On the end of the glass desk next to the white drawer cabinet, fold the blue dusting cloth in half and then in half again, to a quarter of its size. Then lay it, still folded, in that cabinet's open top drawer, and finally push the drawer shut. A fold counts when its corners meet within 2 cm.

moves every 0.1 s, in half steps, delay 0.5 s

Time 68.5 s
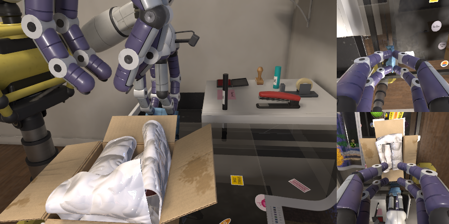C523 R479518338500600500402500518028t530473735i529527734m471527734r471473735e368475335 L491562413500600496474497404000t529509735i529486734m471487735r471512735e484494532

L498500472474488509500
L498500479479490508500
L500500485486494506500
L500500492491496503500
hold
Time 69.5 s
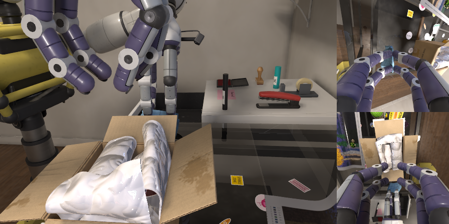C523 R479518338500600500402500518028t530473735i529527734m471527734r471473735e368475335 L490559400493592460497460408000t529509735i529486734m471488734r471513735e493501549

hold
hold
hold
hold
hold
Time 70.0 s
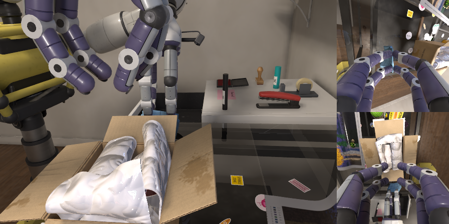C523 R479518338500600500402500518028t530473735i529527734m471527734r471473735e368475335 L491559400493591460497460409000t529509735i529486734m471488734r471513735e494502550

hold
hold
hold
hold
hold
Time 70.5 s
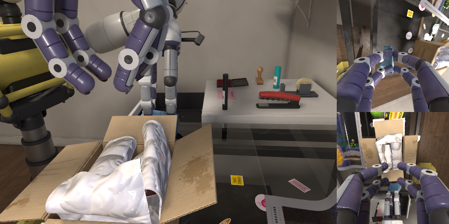C523 R479518338500600500402500518028t530473735i529527734m471527734r471473735e368475335 L491559400493591460497460409000t529509735i529486734m471488734r471513735e494502550

hold
hold
hold
hold
hold
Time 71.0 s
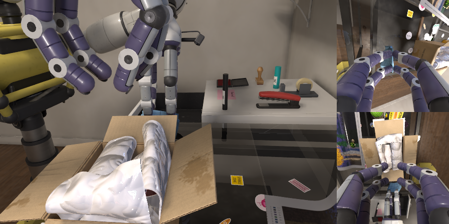C523 R479518338500600500402500518028t530473735i529527734m471527734r471473735e368475335 L491559400493591460497460409000t529509735i529486734m471488734r471513735e494502550

hold
hold
hold
hold
hold
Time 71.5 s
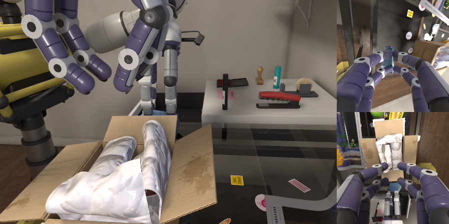C523 R479518338500600500402500518028t530473735i529527734m471527734r471473735e368475335 L491559400493591460497460409000t529509735i529486734m471488734r471513735e494502550

hold
hold
hold
hold
hold
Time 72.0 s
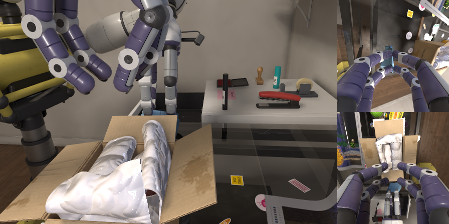C523 R479518338500600500402500518028t530473735i529527734m471527734r471473735e368475335 L491559400493591460497460409000t529509735i529486734m471488734r471513735e494502550

hold
hold
hold
hold
hold
hold
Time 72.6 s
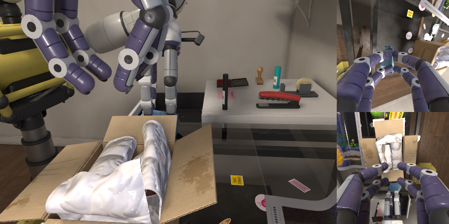C523 R479518338500600500402500518028t530473735i529527734m471527734r471473735e368475335 L491559400493591460497460409000t529509735i529486734m471488734r471513735e494502550

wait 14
L502508507
L502516513498500499500
L505528525496500501500
L506534535
L509536545497502503500
L509532547497502503500
L511534547
L509534545
L508536542
L508538542502500501500
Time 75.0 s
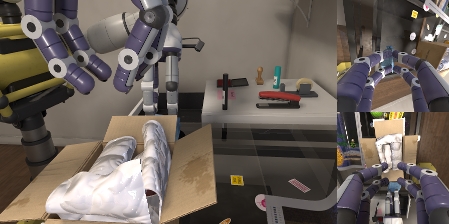C523 R479519338500600500402500518028t530473735i529527734m471527734r471473735e368475335 L492566406493590458497458409000t529509735i529486734m471488734r471513735e498507560

L508538542504500501500e505508537
L508534540506500500500e503504530
L507526531
L504518522
L503508511504500501500
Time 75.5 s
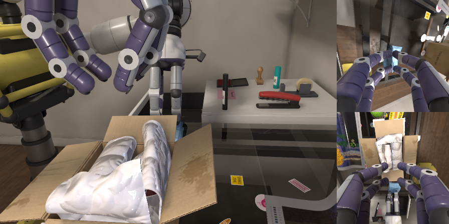C523 R479518338500600500402500518028t530473735i529527734m471527734r471473735e368475335 L494575419492590457497456410000t529509735i529486734m471488734r471513735e501513573

hold
hold
hold
hold
hold
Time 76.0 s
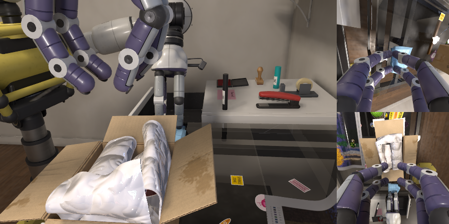C523 R479519338500600500402500518028t530473735i529527734m471527734r471473735e368475335 L496583427493591458497458409000t529509735i529486734m471488734r471513735e502514579

hold
hold
hold
Lt500476488i500533484m500533483r500466482
Lt500485492i500523489m500522489r500477488
Lt500501497i500505496m500504496r500495495
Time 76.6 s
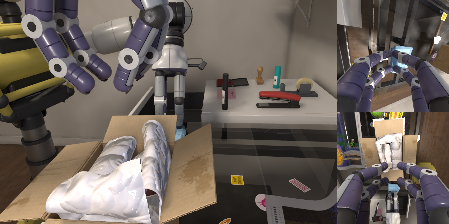C523 R479518338500600500402500518028t530473735i529527734m471527734r471473735e368475335 L496583427492591460497460409000t529509735i529486734m471488734r471513735e502514579

Lt500511499i500494500m500493500r500507499
Lt500511500i500492501m500491501r500508500
Lt500509501i500491502m500490502r500509501
Lt500502501i500496501m500496501r500504501
Li500499500
Lt500508500i500492500m500492500r500508500
L500500500503500499500t500510500i500491500m500491500r500509500
L500498500507500498500i500492500
L499498497513500498500i500493501
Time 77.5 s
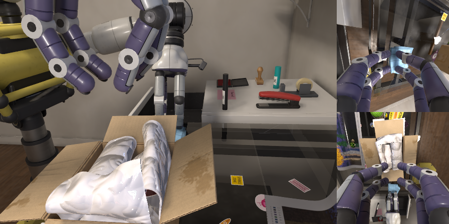C523 R479518338500600500402500518028t530473735i529527734m471527734r471473735e368475335 L496583427492591460497459409017t529522734i529479734m471479734r471521734e502514579

L499498497518500497500i500494501
L499496496525500495500
L497494495530500492500
L498492493531500493500i500501500
L497492495531500493500i500502500
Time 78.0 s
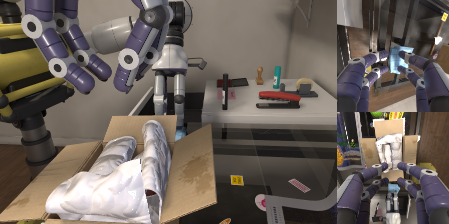C523 R479518338500600500402500518028t530473735i529527734m471527734r471473735e368475335 L496582427493592462497461408033t529531735i529472734m471470735r471530735e501513577

L499494496528500492500
L499494497521500494500
L499496497514500494500
L501498498508500496500
hold
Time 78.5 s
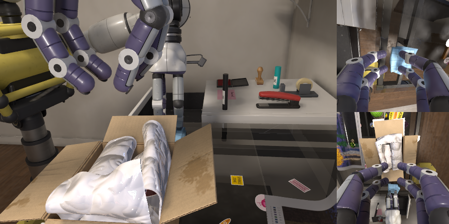C523 R479518338500600500402500518028t530473735i529527734m471527734r471473735e368475335 L496581427496599486496486401038t529531735i529467735m471469735r471531735e496503555

hold
L500500500501500498500
L498500499
L494500498499500496500
L491500495496500492500
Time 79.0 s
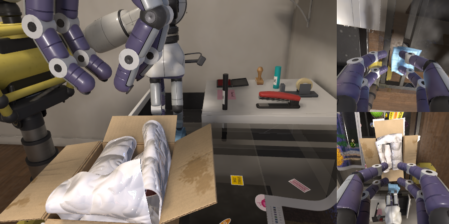C523 R479518338500600500402500518028t530473735i529527734m471527734r471473735e368475335 L496580427500600500495500400037t529531735i529469735m471469735r471531735e492500545

L487500494493500489500
L487500494491500489500
L489500495493500489500
L493498496494500494500
L493498496497500497500e498490508
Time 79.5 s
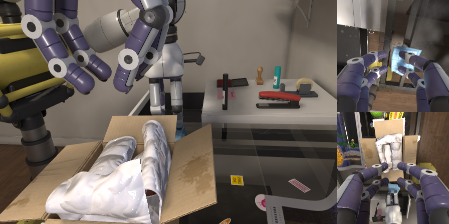C523 R479518338500600500402500518028t530473735i529527734m471527734r471473735e368475335 L495580427502600500495500400037t529531735i529469735m471469735r471531735e491499546

Le497494501
hold
hold
hold
L500502500
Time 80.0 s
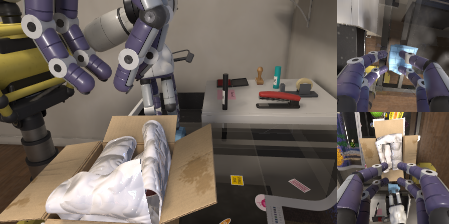C523 R479518338500600500402500518028t530473735i529527734m471527734r471473735e368475335 L493580425512599493495494400037t529531735i529469735m471469735r471531735e491495549

L502506501
L502510501497500501500
L503512499
L501510498
L501508498
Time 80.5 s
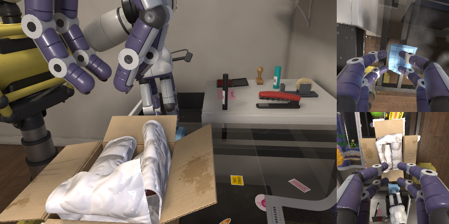C523 R479518338500600500402500518028t530473735i529527734m471527734r471473735e368475335 L492580425512599493495494400037t529531735i529469735m471469735r471531735e491495548

L500504500
L500504500
hold
L500504500
hold
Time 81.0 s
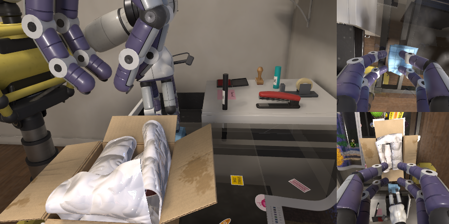C523 R479518338500600500402500518028t530473735i529527734m471527734r471473735e368475335 L493583425511599492495493400037t529531735i529469735m471469735r471531735e492497549

hold
Lt500494500i500506500m500505501r500494500
Lt500489500i500511500m500510501
Lt500495500i500505500m500505500r500494500
Lt500495500i500506500m500505500r500494500
Lt500496499i500506498m500506498r500494498
Lt500487495i500518493m500518493r500483493
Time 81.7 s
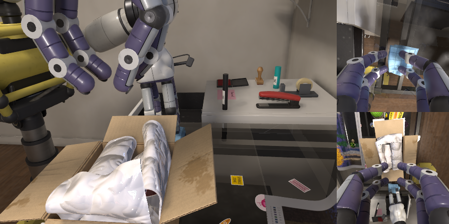C523 R479518338500600500402500518028t530473735i529527734m471527734r471473735e368475335 L493583425511599492495493400034t529529735i529470735m471471734r471530735e492498549

Lt500481492i500527488m500527488r500474488
L500502500t500489496i500516494m500517494r500484494
L500502500t500496499i500506498m500507498r500494498
L500504500t500501501i500498501m500499501r500501501
L500504500t500502501i500496502m500497502r500503502
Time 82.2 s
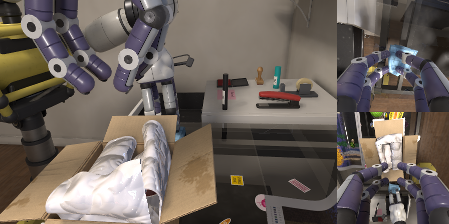C523 R479518338500600500402500518028t530473735i529527734m471527734r471473735e368475335 L493584425511599492495493400012t529519734i529481733m471481733r471520734e492498549

L500504500i500497502
Lr500502501
hold
Lt500501501i500499500m500498501r500502501
Lr500503502
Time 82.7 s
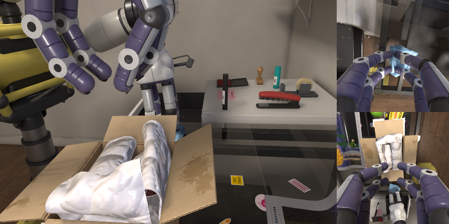C523 R479518338500600500402500518028t530473735i529527734m471527734r471473735e368475335 L493584425511599492495493400001t529514733i529487732m471487732r471515732e492498549

Li500498501
Lm500497502
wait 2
L498500499499500489500r500503501
L494498500501498477500t500501500m500497501
L492498500500498473500i500499500m500496501r500502501
L494500500499498475500t500502500r500501501
L497502501499500483500
L499504502500500494500m500496502
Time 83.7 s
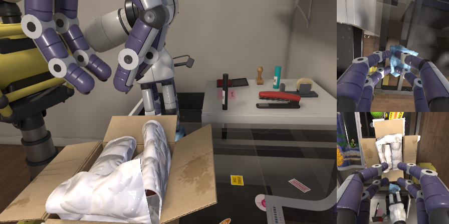C523 R479519338500600500402500518028t530473735i529527734m471527734r471473735e368475335 L493584425513599492495492400008t529516734i529483734m471486733r471517733e492497549

Lm500495502r500501501
Lt500496500i500504500m500501502r500497501
hold
Lt500496500i500504500m500503501r500496500
Lt500496500i500504500m500504500r500495500
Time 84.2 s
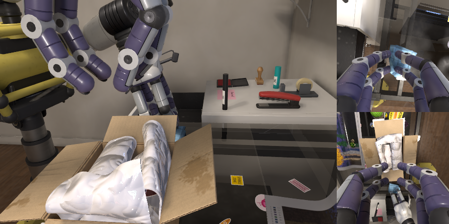C523 R479518338500600500402500518028t530473735i529527734m471527734r471473735e368475335 L492582425530595491495492400011t529519734i529482734m471485733r471518734e489490547

Li500504500m500504500
Lt500496500i500504500m500505500r500499500
Lt500496501i500505500m500501500r500500499
Lt500496500i500505500
Lt500494500i500507500r500499500
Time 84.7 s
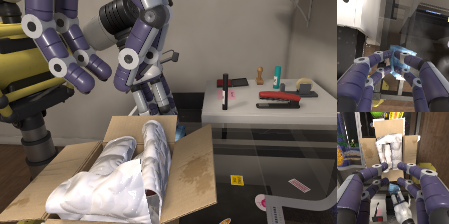C523 R479518339500600500402500518028t530473735i529527734m471527734r471473735e368475335 L492582425529595491495492400001t529513734i529487734m471487734r471515735e489490548

Lt500494497i500509496m500508497r500492497
Lt500485493i500522489m500521492r500479492
Lt500476487i500534481m500533484r500468484
Lt500475487i500536480m500535482r500465483
hold
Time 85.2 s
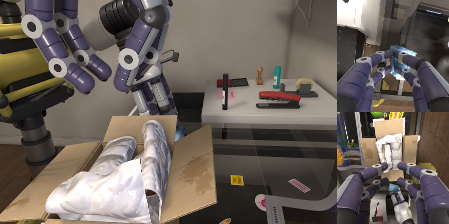C523 R479518338500600500402500518028t530473735i529527734m471527734r471473735e368475335 L492582425529595491495493400000t529510736i529489737m471488734r471515735e489490548

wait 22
L504500499
L504490499503500499500
L505474497503502499500
L504458495502502501500t500480491i500529486m500528487r500472488
L504454495502502501500t500484493i500523489m500522490r500478491
L504454493504504501500t500488495i500518492m500517493r500482493
L504454493t500485493i500521490m500521491r500479491
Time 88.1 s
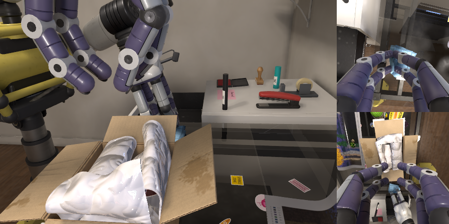C523 R479518338500600500402500518028t530473735i529527734m471527734r471473735e368475335 L492582425529595492495493400000t529509735i529490735m471489734r471515734e489490548

L504454493503502499500t500483492i500525488m500524489r500476489
L506452495503504499500t500480491i500528486m500528487r500473488
L504452495t500478489i500531484m500531485r500469486
L506454495504502501500t500476488i500534482m500534483r500466484
L506458495504502499500t500475487i500536480m500535481r500465482e483478488
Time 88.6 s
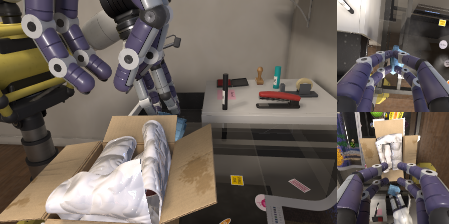C523 R479518338500600500402500518028t530473735i529527734m471527734r471473735e368475335 L493571424528596493492495400000t529509735i529490736m471488735r471515735e487487546

L504468495503502499500m500535481
L501480498m500535482
L501492498i500536481
L501498498500500500500
hold
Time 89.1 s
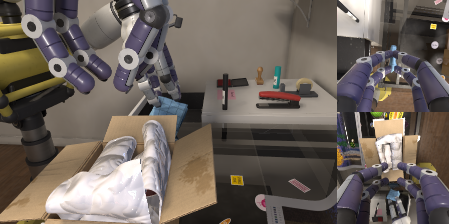C523 R479518338500600500402500518028t530473735i529527734m471527734r471473735e368475335 L495558422527596495489498401000t529509735i529490735m471488735r471514735e484482544

hold
hold
hold
hold
hold
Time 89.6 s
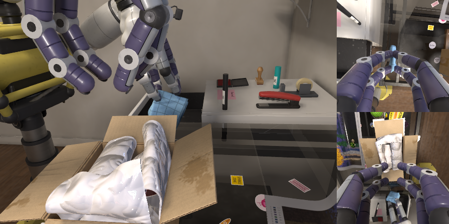C523 R479518338500600500402500518028t530473735i529527734m471527734r471473735e368475335 L495554422527596495489498401000t529509735i529490735m471488735r471514735e481480543

hold
hold
hold
hold
hold
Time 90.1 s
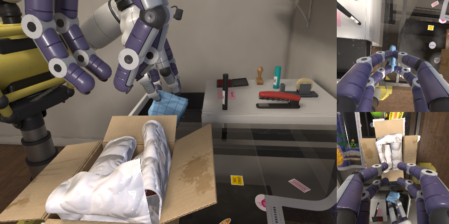C523 R479518338500600500402500518028t530473735i529527734m471527734r471473735e368475335 L495554422528596495489498401000t529509735i529490735m471488735r471514735e481480543

hold
hold
hold
hold
hold
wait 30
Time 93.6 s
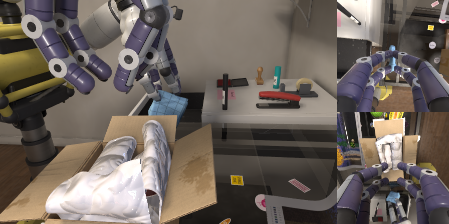C523 R479518338500600500402500518028t530473735i529527734m471527734r471473735e368475335 L495554422528596495489498401000t529509735i529490735m471488735r471514735e481480543

hold
hold
hold
hold
hold
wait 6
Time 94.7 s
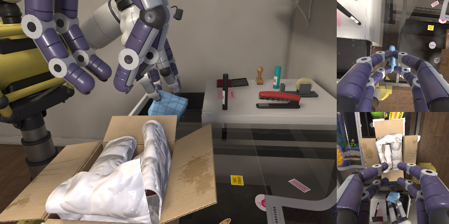C523 R479518338500600500402500518028t530473735i529527734m471527734r471473735e368475335 L495554422528596495489498401000t529509735i529490735m471488735r471514734e482480543

hold
hold
hold
hold
hold
hold
hold
hold
hold
hold
hold
Lr500466483
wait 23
Lm500536481
hold
hold
hold
hold
hold
hold
hold
hold
hold
hold
hold
Lr500466483
hold
hold
hold
hold
hold
hold
hold
hold
hold
hold
hold
hold
hold
hold
hold
Le506510500
Le513524498
Le516534495
Le515536492
L503502505503502499500
L507500511504502499500
